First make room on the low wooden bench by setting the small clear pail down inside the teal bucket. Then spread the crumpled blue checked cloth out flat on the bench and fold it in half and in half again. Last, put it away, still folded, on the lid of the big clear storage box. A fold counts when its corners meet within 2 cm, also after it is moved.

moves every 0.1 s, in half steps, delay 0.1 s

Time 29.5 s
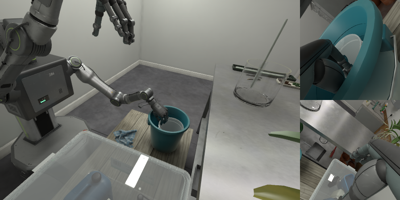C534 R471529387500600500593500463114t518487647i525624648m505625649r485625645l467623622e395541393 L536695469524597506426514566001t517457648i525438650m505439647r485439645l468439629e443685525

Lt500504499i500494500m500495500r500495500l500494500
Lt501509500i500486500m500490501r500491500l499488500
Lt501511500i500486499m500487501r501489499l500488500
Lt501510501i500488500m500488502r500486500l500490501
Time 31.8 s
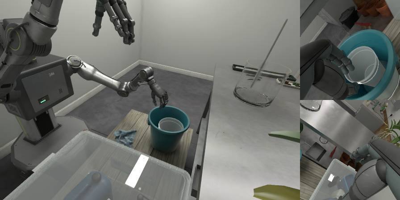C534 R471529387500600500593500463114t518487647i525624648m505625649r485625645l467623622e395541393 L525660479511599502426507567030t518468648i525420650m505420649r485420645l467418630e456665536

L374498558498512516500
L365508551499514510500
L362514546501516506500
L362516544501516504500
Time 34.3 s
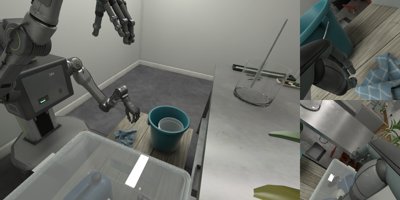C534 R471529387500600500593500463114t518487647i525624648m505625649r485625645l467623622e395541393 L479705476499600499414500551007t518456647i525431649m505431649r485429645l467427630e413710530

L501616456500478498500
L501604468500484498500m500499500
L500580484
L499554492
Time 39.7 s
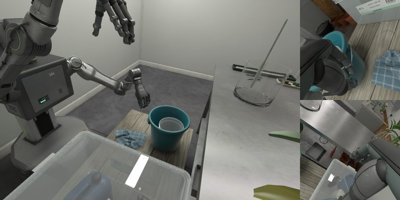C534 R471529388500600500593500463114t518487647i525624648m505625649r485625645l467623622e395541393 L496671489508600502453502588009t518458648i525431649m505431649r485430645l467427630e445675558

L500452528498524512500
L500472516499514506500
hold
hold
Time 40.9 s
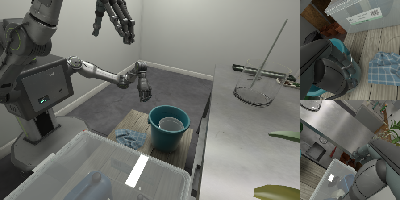C534 R471529387500600500593500463114t518487647i525624648m505625649r485625645l467623622e395541393 L496662494500600500468500595009t518458648i525431649m505431649r485430645l467427630e450664565

L489526494500502500500
L477558489
L466594481500504500500
L459616476500504500500
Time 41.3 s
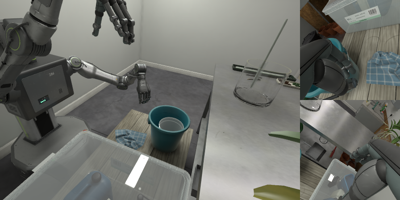C534 R471529387500600500593500463114t518487647i525624648m505625649r485625645l467623622e395541393 L494667493500600500469500595009t518458648i525431649m505431649r485430645l467427630e448667565

L453628473500506500500
L450636472500506500500
L450636472500506500500
L450638472500506500500
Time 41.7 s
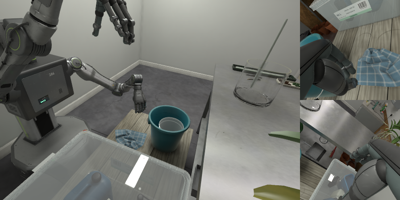C534 R471529387500600500593500463114t518487647i525624648m505625649r485625645l467623622e395541393 L486691489500600500472500596009t518458648i525431649m505431649r485430645l467427630e434688560

L450636472500506500500
L450636472500506500500
L453636475
L459634478500504500500
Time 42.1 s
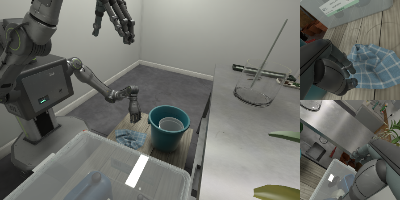C534 R471529387500600500593500463114t518487647i525624648m505625649r485625645l467623622e395541393 L478714484500600500475500597009t518458648i525431649m505431649r485430645l467427630e419703554

L468622483
L479606489
L488578496
L495552503500502498500
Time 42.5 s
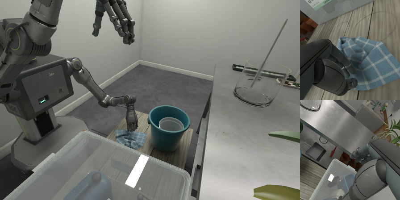C534 R471529387500600500593500463114t518487647i525624648m505625649r485625645l467623622e395541393 L474731482499600500476500597009t518458648i525431649m505431649r485430645l467427630e409710549

L505528519500504498500
L515512537500506498500
L526508567500508500500
L535508590500510500500
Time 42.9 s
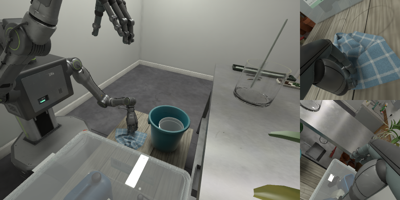C534 R471529387500600500593500463114t518487647i525624648m505625649r485625645l467623622e395541393 L476735486500600499480501598008t518457648i525431649m505431649r485430645l467427630e407710553

L541508605502512500500t499502500
L542508613502512500500t499502501
L543508616502512500500t499503501
L543508616502512500500
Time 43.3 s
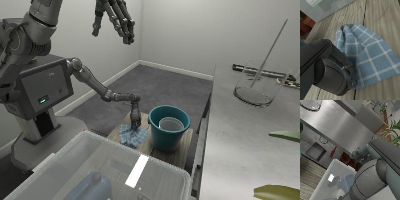C534 R471529387500600500593500463114t518487647i525624648m505625649r485625645l467623622e395541393 L483735503500600499487501599008t518456648i525431649m505431649r485430645l467427630e412702568

L545508616502512500500
L546508614502512500500t499504501
L546508614502510500500t499505501
L546508614502510500500
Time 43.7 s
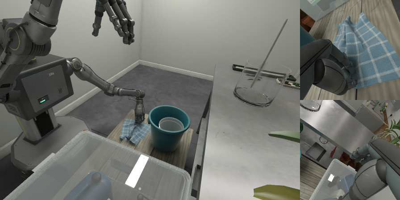C534 R471529387500600500593500463114t518487647i525624648m505625649r485625645l467623622e395541393 L489735518500600498493502600008t518456648i525430649m505431649r485430645l467427630e416695576

L546508614502510500500
L542506609504510499500t499506501
L536496594504508499500
L529482575502506498500
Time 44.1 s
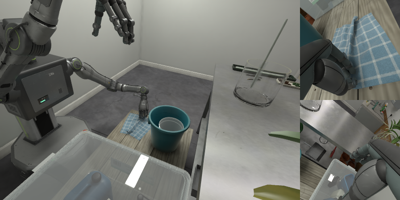C534 R471529387500600500593500463114t518487647i525624648m505625649r485625645l467623622e395541393 L497735537500600499499501600010t518459648i525430649m505431649r485430645l467427630e421685584

L521448548
L519408525
L523374507502498500500t501498500
L528360502502494500500t501497500
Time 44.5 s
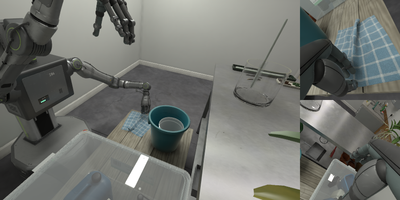C534 R471529388500600500593500463114t518487647i525624648m505625649r485625645l467623622e395541393 L501727543500600499500501600014t517462648i525430649m505431649r485430645l467427630e424680588

L534354501502490500500t501497500
L540354502500490500500
L542352502500490500500
L542354500500490500500
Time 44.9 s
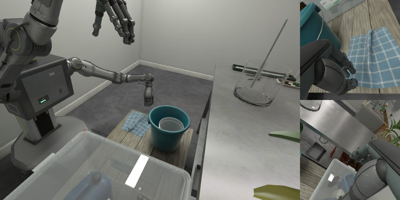C534 R471529387500600500593500463114t518487647i525624648m505625649r485625645l467623622e395541393 L508701543500600500495500600010t518459648i525430649m505431649r485430645l467427630e433666591

L542354502500490500500
L542354502500490500500
L540356502500490500500
L538364502500490500500
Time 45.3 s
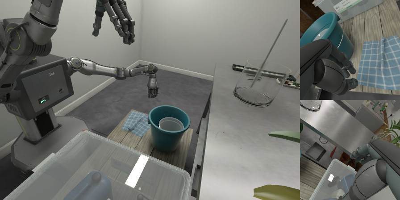C534 R471529387500600500593500463114t518487647i525624648m505625649r485625645l467623622e395541393 L514680544500600500490500600010t518459648i525430649m505431649r485430645l467427630e439656590

L530390500500492500500
L522420499
L512454500
hold
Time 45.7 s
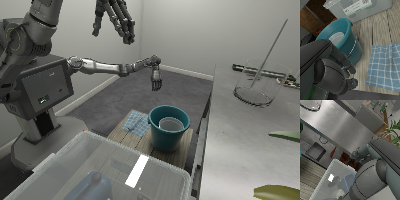C534 R471529387500600500593500463114t518487647i525624648m505625649r485625645l467623622e395541393 L519663544500600499486501599010t518459648i525430649m505431649r485430645l467427630e446645587

hold
hold
hold
L485514482500490498500t500502500i500497500m500497500r500497500l500497500
L471536463500480500500t500506500i500494500m500493500r500493500l500494500
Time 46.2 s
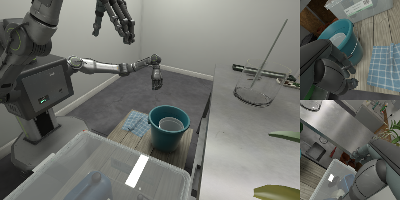C534 R471529387500600500593500463114t518487647i525624648m505625649r485625645l467623622e395541393 L520662544500600500486500599010t518459648i525430649m505431649r485430645l467427630e447643586

L452560442500468500500t500509500i500490500m500490500r500490500l500491500
L442576429500462500500t500511500i500489500m500489500r500489500l500490500
L435586420500456500500t500511500i500489500m500489500r500489500l500489500
L432590415498454500500t500512500i500489500m500489500r500489500l500489500
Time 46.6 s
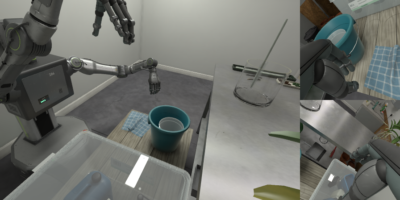C534 R471529387500600500593500463114t518487647i525624648m505625649r485625645l467623622e395541393 L513672535500600501469499595032t518469648i525419649m505419649r485418645l467416630e438655591

L430590415498454500500t500510500i500491500m500491500r500491500l500491500
L430590415498454500500
L430590415498454500500
L432590413498454500500
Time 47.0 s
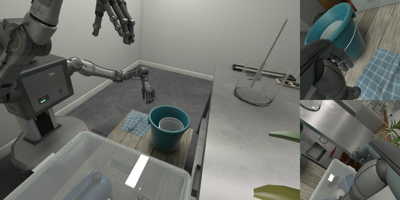C534 R471529387500600500593500463114t518487647i525624648m505625649r485625645l467623622e395541393 L503685523500600501448499585052t518479648i525409649m505409649r485408645l467406630e431667591

L432590413498454500500
L432590415498454500500
L433586417500456500500
L435584420500456500500
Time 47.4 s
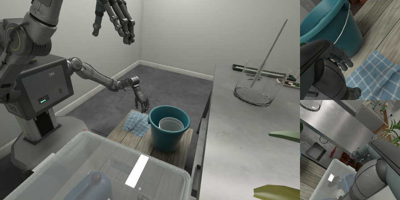C534 R471529387500600500593500463114t518487647i525624648m505625649r485625645l467623622e395541393 L491703507500600500425500566054t518480648i525409649m505409649r485408645l467406630e419694574

L439582422502458500500
L440584426502460500500
L447588435502466500500
L457594449502472498500
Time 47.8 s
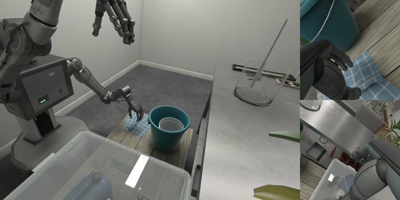C534 R471529387500600500593500463114t518487647i525624648m505625649r485625645l467623622e395541393 L481717495500600499411500546054t518480648i525409649m505409649r485408645l467406630e404713550

L473592466502482498500
L485586482
L493568493
L496546497
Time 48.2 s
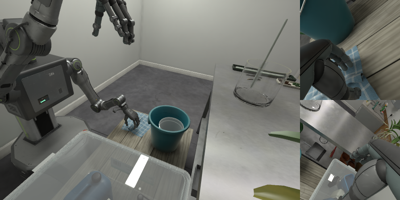C534 R471529387500600500593500463114t518487647i525624648m505625649r485625645l467623622e395541393 L477730490500600500407500537054t518480648i525409649m505409649r485408645l467406630e392719540

L498524500
hold
hold
Lt501499499i500499500
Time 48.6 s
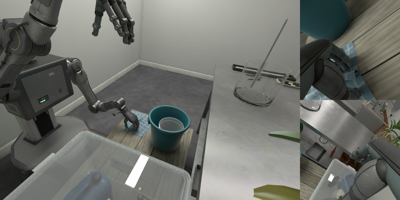C534 R471529387500600500593500463114t518487647i525624648m505625649r485625645l467623622e395541393 L476735489500600500407500537054t517481648i525409649m505409649r485408645l467406630e388720539

hold
hold
Lt501500500i501497500m500498500r500498500l500498500
L496506499t501505500i501493500m500493500r500495500l500495500
L496506497t501510500i501488500m500488500r500492500l500494500
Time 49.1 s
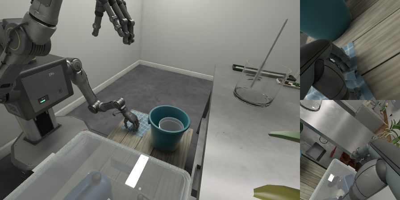C534 R471529387500600500593500463114t518487647i525624648m505625649r485625645l467623622e395541393 L476735489501600500407501537054t518481647i525409649m505408649r485407645l467405630e388720539

L494504497t501515500i500484500m501484500r500490500l500491500
L494504497t501519500i500481499m501483500r500489500l500489498
Lt501520500i500481499m501482500r500489500l500489497
L494504497t501519498i500484498m500482499r500489500l500491496
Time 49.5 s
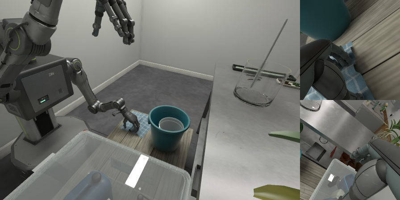C534 R471529387500600500593500463114t518487647i525624648m505625649r485625645l467623622e395541393 L476736489501600500407501537089t518497648i525389649m505391648r485394645l467393630e388721538

Lt500518497i500494500m500481499r500489500l500492497
L496504497500500502500t500515496i499498501m500482498r500489500l499492496
L496502497t500509498i500498501m500484499r500490500l499489495
L496500497t500498501r500493500l499492496
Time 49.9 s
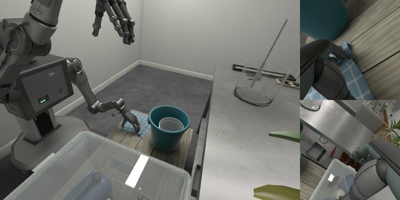C534 R471529387500600500593500463114t518487647i525624648m505625649r485625645l467623622e395541393 L475736488501600500407501537114t519520644i525377648m505366647r485379645l468384626e386721537

Lt499493503i500498500m500504502l499493496
L496500497m500511503
L496500497m499512502
L494500497t500497501m499509501
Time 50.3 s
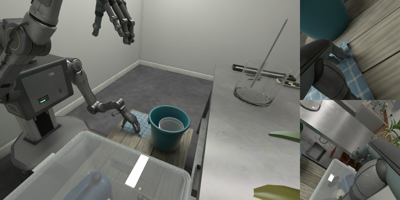C534 R471529387500600500593500463114t518487647i525624648m505625649r485625645l467623622e395541393 L475736488501600500407501537114t518514646i525376649m505369648r485375645l468381624e386721537

Lm500508501
L494502499m500507501
L494502497t500498500m500506501
Lt501498501m500506502
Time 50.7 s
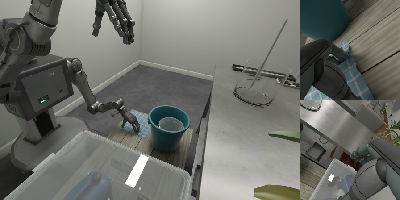C534 R471529387500600500593500463114t518487647i525624648m505625649r485625645l467623622e395541393 L474736487501600500407501537114t517513647i525377649m504375648r485375645l468381624e386721536

L494502497
Lm501505501
L494504497
L494504497
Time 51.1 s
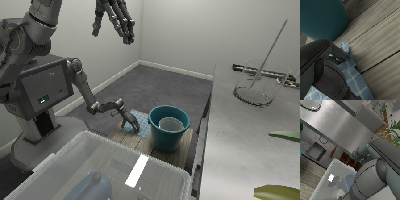C534 R471529387500600500593500463114t518487647i525624648m505625649r485625645l467623622e395541393 L474736487501600500407501537114t518512647i525377649m504376649r485375645l468381624e385721535

Lt500501500m501503501
L494504499m501502501
L494502499
L496494499m501501501
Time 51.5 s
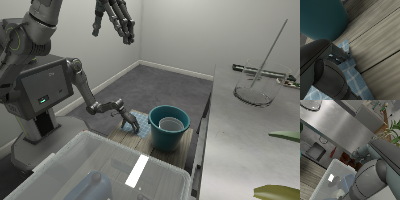C534 R471529387500600500593500463114t518487647i525624648m505625649r485625645l467623622e395541393 L474736487501600500407501537114t518512647i525377649m504377649r485375645l468381624e385721535

L496482499
L498460500
L500444500m500499500
L500450500m500498499
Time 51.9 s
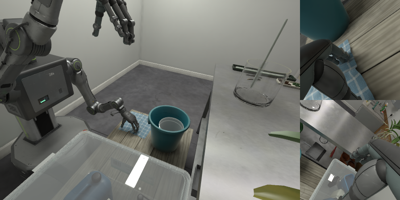C534 R471529387500600500593500463114t518487647i525624648m505625649r485625645l467623622e394541393 L473731487500600500407500537114t518512647i525377649m505378650r485375645l468381624e388721535

hold
hold
Lm500499500
hold
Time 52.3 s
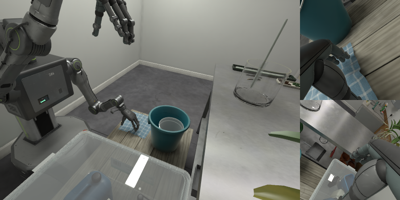C534 R471529387500600500593500463114t518487647i525624648m505625649r485625645l467623622e394541393 L473728487500600500407500537114t518512647i525377649m505375649r485375645l468381624e390720535

hold
hold
hold
L500496500
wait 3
L504478517t500495501i500502501m500502500r500501500l499503502
L507456535500502500500t500491501i500505501m500505500r500505500l499506503
L512430558500506500500t500489501i500509501m500508500r500508500l500508504
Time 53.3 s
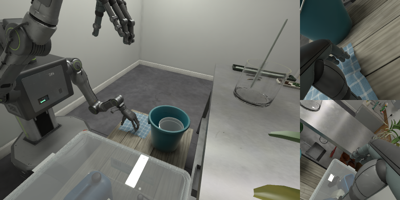C534 R471529387500600500593500463114t518487647i525624648m505625649r485625645l467623622e395541393 L474727487500600500407500537114t518511647i525377649m505376649r485375645l468382625e391720536

L513414573500506500500t500489500i500510500m500510500r500510500l500509504
L514402581500508500500t500489500i500509499m500511500r500511500l500509503
L516396585500508500500t500490500i500509499m499511500r500511500l500510501
L516396585500508500500t500490500i500509500m499511500r500511500l500510500
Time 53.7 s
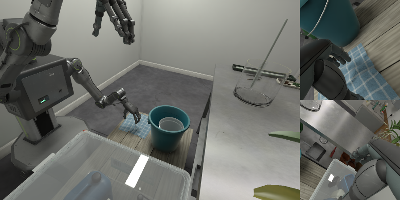C534 R471529387500600500593500463114t518487647i525624648m505625649r485625645l467623622e395541393 L476715498501600500408501540091t518497648i525389650m505387649r485387645l467393630e403712554

L516396583500508500500t500489500i500510500m500511500r500510500l500510500
L514398581500508502500t500490500i500511500m500511500r500511500l500510500
L514400581500506502500t500491500i500511500m500511500r500511500l500510500
L515402579500506502500t500491500i500511500m500511500r500511500l500504500
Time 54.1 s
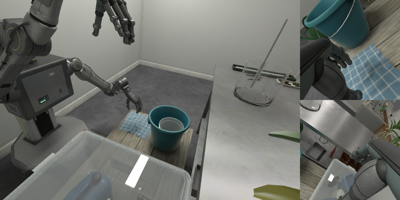C534 R471529387500600500593500463114t518487647i525624648m505625649r485625645l467623622e395541393 L479698511501600500410501544065t518485648i525402649m505401649r485400645l467406630e416693580

L515402579500506500500t500491500i500511500m500511500r500511500l500504500
L515402577500506500500t500492500i500505500m500505500r500506500l500503500
L513404577500506500500t500497500i500505500m500505500r500506499
L513406575500506500500t500501500i500501500m500501500
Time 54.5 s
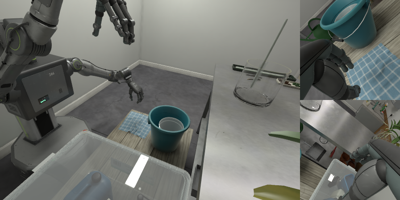C534 R471529388500600500593500463114t518487647i525624648m505625649r485625645l467623622e395541393 L482681526500600500412500548041t518473648i525414649m505414649r485413645l467413630e419659608

L513408575500508500500t500494498i500505499m500503499r500503500
L512412571t500498500i500501500m500502500
L510428556498504500500t500495499i500502500
L506448539t500503501i500499501m500500501
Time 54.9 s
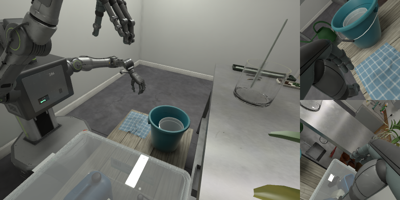C534 R471529387500600500593500463114t518487647i525624648m505625649r485625645l467623622e395541393 L484668537500600501414500551035t518470647i525418649m505416649r485417645l467414630e415635619

L503472521498502500500t500501500m500501500
L501486510
hold
hold
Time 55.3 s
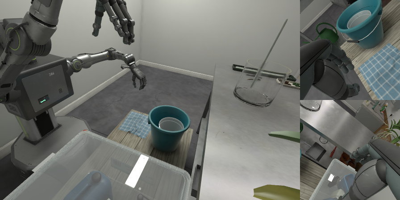C534 R471529387500600500593500463114t518487647i525624648m505625649r485625645l467623622e395541393 L485662542500600500415500552036t518471648i524417650m505417649r485417645l467414630e411620623

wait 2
L498498500
hold
L496498501
L496498501
hold
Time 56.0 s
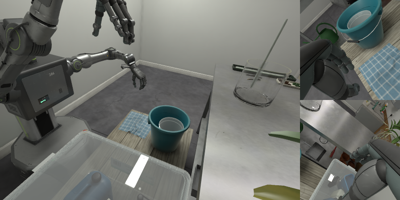C534 R471529387500600500593500463114t518487647i525624648m505625649r485625645l467623622e395541393 L485662542500600500415500552036t518471648i524417650m505418649r485417645l467414630e411620623

hold
L490520482
L481546463500498500500
L474572442
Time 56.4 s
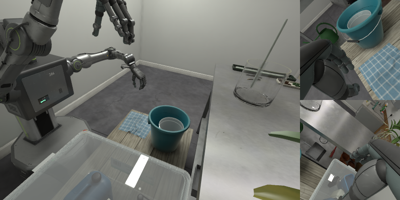C534 R471529387500600500593500463114t518487647i525624648m505625649r485625645l467623622e395541393 L484663541500600500415500552036t518471648i524417650m505418649r485417645l467414630e412625622

L470586431
L467590424502498500500
L465592424502496500500
L465592424
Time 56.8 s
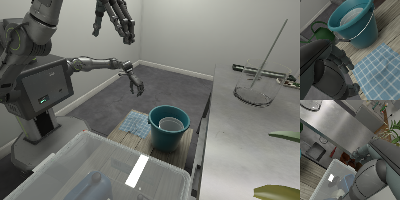C534 R471529387500600500593500463114t518487647i525624648m505625649r485625645l467623622e395541393 L480678530500600500414500551036t518471648i524417650m505418649r485417645l467414630e417655611

L465592424500496500500
L465592424
L465592424500496500500
L465594424
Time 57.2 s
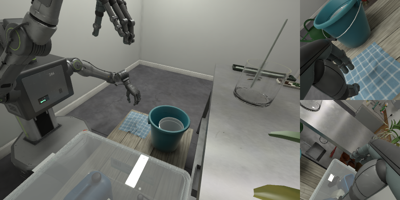C534 R471529387500600500593500463114t518487647i525624648m505625649r485625645l467623622e395541393 L475691519500600500413500550036t518471648i524417650m505418649r485417645l467414630e415678597

L465594424
L465594424500498500500
L465598424
L465604422502496498500
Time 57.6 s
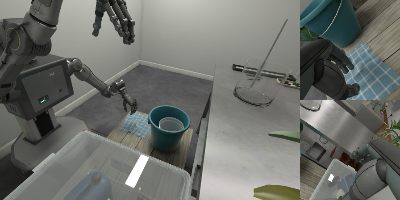C534 R471529387500600500593500463114t518487647i525624648m505625649r485625645l467623622e395541393 L469709505500600499412500548036t518471648i524417650m505418649r485417645l467414630e402708568

L467608426
L472608443
L481598463500498500500
L489578480
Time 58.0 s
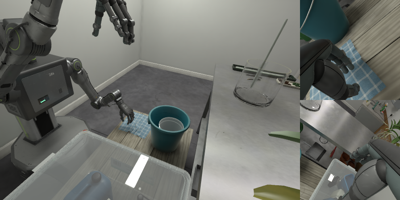C534 R471529387500600500593500463114t518487647i525624648m505625649r485625645l467623622e395541393 L464724495500600500412500547036t518471648i524417650m505418649r485417645l467414630e387719550

L493556491
L488532498
L481514503
L469506507i501500500
